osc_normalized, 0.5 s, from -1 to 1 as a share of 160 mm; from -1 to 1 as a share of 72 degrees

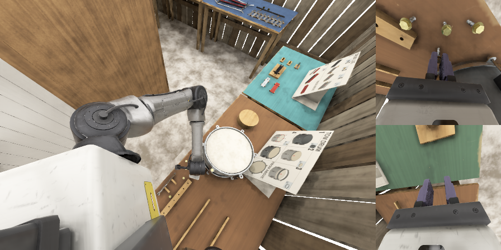R -151 -108 133, -28 -24 -93, -45 89 -9, 27. L 252 121 54, 0 0 -100, 60 80 0, 9. Base. Head 70 64. Camera 182 58 867, 15 41 -90, 94 -35 0

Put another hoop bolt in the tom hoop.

[0.000, 0.000, 0.000, 0.000, 0.000, 0.000, 0.43, 0.004, 0.002, 0.185, 0.000, 0.000, 0.000, 1.00, 0.000, 0.000, 0.000, 0.000, 0.000]
